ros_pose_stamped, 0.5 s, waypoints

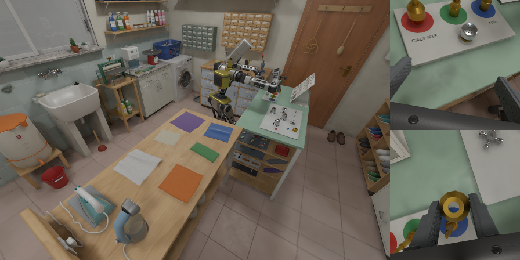R 409 -445 1008, 13 -39 -91, -95 -32 0, 37. L 519 -142 952, -11 -77 -63, -99 14 0, 110. Base. Camera -1332 -1322 1797, 44 64 -63, 83 -56 1
right_pose: {position: {x: 0.4085, y: -0.4451, z: 1.0079}, orientation: {x: 0.793, y: -0.572, z: 0.168, w: 0.123}}
right_gripper: {position: 0.0366}
left_pose: {position: {x: 0.5193, y: -0.1420, z: 0.9515}, orientation: {x: 0.590, y: -0.683, z: 0.282, w: 0.325}}
left_gripper: {position: 0.1100}
base: {forward: 0.0000, left: 0.0000, turn_left: 0.000}

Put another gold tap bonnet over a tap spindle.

right_pose: {position: {x: 0.5042, y: -0.3477, z: 0.9992}, orientation: {x: 0.830, y: -0.517, z: 0.177, w: 0.110}}
right_gripper: {position: 0.0316}
left_pose: {position: {x: 0.5192, y: -0.1418, z: 0.9517}, orientation: {x: 0.590, y: -0.683, z: 0.282, w: 0.325}}
